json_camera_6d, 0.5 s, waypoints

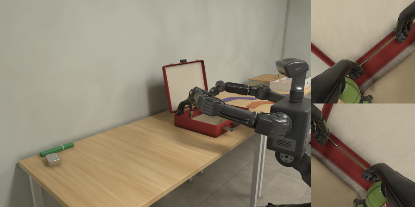R 346 39 1900, -12 96 27, -80 -25 54, 57, tips 15 11 124, 21 83 125, 4 83 125, -13 82 121, -27 85 109. L 215 75 1760, 1 92 40, 61 31 -73, 56, tips 15 -11 124, 21 -82 125, 4 -82 125, -13 -83 121, -28 -85 109. Base. Camera 628, -2 -96 -26
{"right": {"position": [0.346, 0.039, 1.900], "rotation": [-0.585, 0.152, -0.797, -0.802, -0.251, 0.541], "gripper": 0.057, "thumb": [0.015, 0.011, 0.124], "index": [0.021, 0.083, 0.125], "middle": [0.004, 0.083, 0.125], "ring": [-0.013, 0.082, 0.121], "little": [-0.027, 0.085, 0.109]}, "left": {"position": [0.215, 0.075, 1.760], "rotation": [0.792, -0.249, 0.558, 0.611, 0.308, -0.729], "gripper": 0.056, "thumb": [0.015, -0.011, 0.124], "index": [0.021, -0.082, 0.125], "middle": [0.004, -0.082, 0.125], "ring": [-0.013, -0.083, 0.121], "little": [-0.028, -0.085, 0.109]}, "base": [0.000, 0.000, 0.000]}

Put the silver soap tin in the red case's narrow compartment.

{"right": {"position": [0.405, -0.035, 1.817], "rotation": [-0.594, 0.134, -0.793, -0.804, -0.125, 0.581], "gripper": 0.056, "thumb": [0.015, 0.011, 0.124], "index": [0.021, 0.083, 0.125], "middle": [0.004, 0.083, 0.125], "ring": [-0.012, 0.083, 0.121], "little": [-0.027, 0.085, 0.109]}, "left": {"position": [0.274, 0.002, 1.677], "rotation": [0.782, -0.266, 0.563, 0.614, 0.178, -0.769], "gripper": 0.056, "thumb": [0.015, -0.011, 0.124], "index": [0.021, -0.082, 0.125], "middle": [0.004, -0.082, 0.125], "ring": [-0.013, -0.083, 0.121], "little": [-0.028, -0.085, 0.109]}, "base": [0.000, 0.000, 0.000]}
